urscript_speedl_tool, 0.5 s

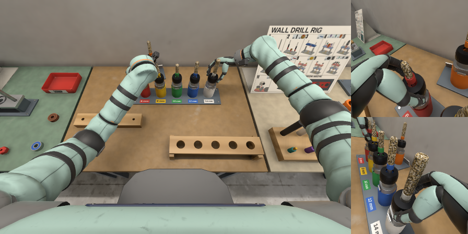R 172 470 470, -37 88 -29, -62 0 78, 41, tips 13 10 105, 20 64 106, 5 64 106. L -159 468 468, 16 88 44, 94 0 -34, 42, tips 12 -9 105, 20 -62 106, 5 -65 105. Base. Head 0 56. Camera 1396, 0 87 49, 100 0 0

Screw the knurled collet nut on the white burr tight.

speedl(in_tool([0.001, -0.003, 0.003, -0.62, -0.01, 1.18]), a=5) # right
rq_move(182) # right
set_thumb([0.002, 0.020, -0.004]) # right
set_index([-0.001, -0.010, -0.003]) # right
set_middle([0.001, -0.010, -0.004]) # right
speedl(in_tool([0.001, -0.002, 0.001, -0.65, 0.00, 1.21]), a=5) # left
rq_move(180) # left
set_thumb([0.002, -0.031, -0.004]) # left
set_index([-0.002, 0.008, -0.004]) # left
set_middle([0.000, 0.017, -0.004]) # left
set_base([0.000, 0.000, 0.000])
set_head([0.00, 0.00])
